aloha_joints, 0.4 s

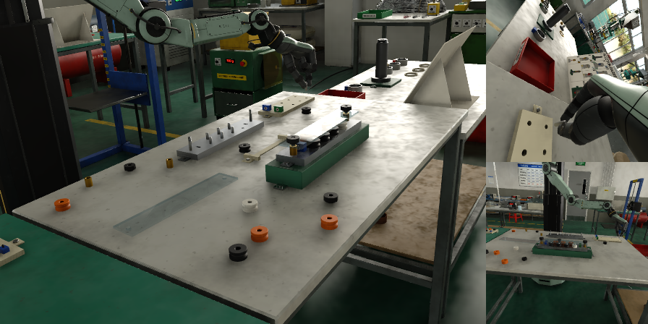R joints -67 43 49 -18 -48 -2, 442 712 66, 36 -2 -93, 34 93 11, 0, tips 19 44 149, 22 66 150, 8 54 77, -14 51 68. Torso joints 655. Base. Camera 1359 -638 435, -63 69 -37, 75 65 -6
[-1.165, 0.747, 0.862, -0.319, -0.833, -0.040, 0.00, 0.019, 0.044, 0.149, 0.022, 0.066, 0.150, 0.008, 0.054, 0.077, -0.014, 0.051, 0.068, 0.655, 0.000, 0.000, 0.000]

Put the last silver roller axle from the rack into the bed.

[-1.165, 0.746, 0.883, -0.314, -0.854, -0.047, 0.00, 0.020, 0.051, 0.147, 0.023, 0.058, 0.148, 0.008, 0.054, 0.077, -0.014, 0.051, 0.068, 0.655, 0.000, 0.000, 0.000]
